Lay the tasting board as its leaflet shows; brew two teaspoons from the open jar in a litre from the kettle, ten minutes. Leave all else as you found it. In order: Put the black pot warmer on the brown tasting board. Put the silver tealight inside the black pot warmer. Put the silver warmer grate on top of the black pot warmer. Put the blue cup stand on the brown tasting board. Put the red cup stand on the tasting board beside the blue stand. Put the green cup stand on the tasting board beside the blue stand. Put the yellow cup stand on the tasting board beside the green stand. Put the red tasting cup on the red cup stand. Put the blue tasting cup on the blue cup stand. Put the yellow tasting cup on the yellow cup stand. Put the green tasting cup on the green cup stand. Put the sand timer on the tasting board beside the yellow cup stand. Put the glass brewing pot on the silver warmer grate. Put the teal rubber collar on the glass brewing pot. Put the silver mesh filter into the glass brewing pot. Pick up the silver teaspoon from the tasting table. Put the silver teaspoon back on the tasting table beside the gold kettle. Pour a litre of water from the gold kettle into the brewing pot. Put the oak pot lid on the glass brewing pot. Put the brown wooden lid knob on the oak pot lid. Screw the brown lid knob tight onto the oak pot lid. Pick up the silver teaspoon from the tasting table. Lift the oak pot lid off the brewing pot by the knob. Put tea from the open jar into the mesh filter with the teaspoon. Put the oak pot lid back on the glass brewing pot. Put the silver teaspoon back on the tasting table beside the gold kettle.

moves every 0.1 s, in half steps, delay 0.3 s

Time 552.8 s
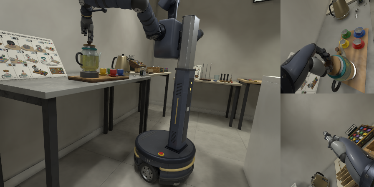C511 R579442735413491451454477586000t564596580i523580605m505584611r487579606l468568591e648415673 L417470508499600501523501403019t516472624i524440626m507437625r490458560l479459554e494426458

Lt498487496i499506498m499507497r500500499
L496506498t499496499i501500500m499506498r500501500
Lt499498499i500499500m499505498r500501501l500500501
Lt499497499r500501502l501501502
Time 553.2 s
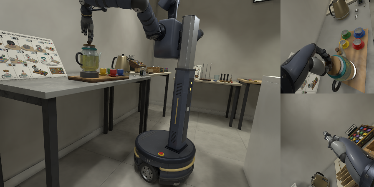C511 R579442735413491451454477586000t564596580i523580605m505584611r487579606l468568591e648415673 L417469508499600501523501403012t514468624i523443625m507437626r490458559l478459553e494426458

hold
hold
Lt500496499r500500502l500500501
hold
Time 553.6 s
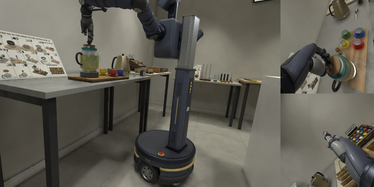C511 R579442735413491451454477586000t564596580i523580605m505584611r487579606l468568591e648415673 L417469508500600501523501403014t514469624i523443625m506437626r490459560l479460555e494426458

hold
hold
L497502499
hold
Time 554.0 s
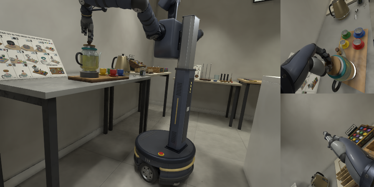C511 R579442735413491451454477586000t564596580i523580605m505584611r487579606l468568591e648415673 L417469508499600501523501403014t514469624i523443625m506437626r490459562l479460556e494426458

Lt500495499m500506497
hold
L500500500m500506498
hold
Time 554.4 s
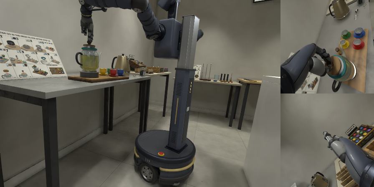C511 R578442735413492451454477586000t564596580i523580605m505584611r487579606l468568591e648415673 L417469508500600501523501403014t514469624i523443625m506438625r490459562l479460556e494426458

Lt500496499i500503499
L499502498
Li500502500m499505498
L499504498t500498500i500500501m500502499
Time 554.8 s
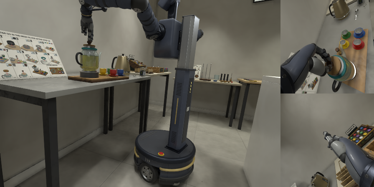C511 R578442735413492451454477586000t564596580i523580605m505584611r487579606l468568591e648415673 L417469508500600501523501403014t514469624i523443625m507438626r490459562l479460556e494426458

L496506498t500501500i500498500m500499500
L496506498t500502500i500497500m500498500
Lt500503500i500495500m500497500
Lt500504500i500495500m500496500
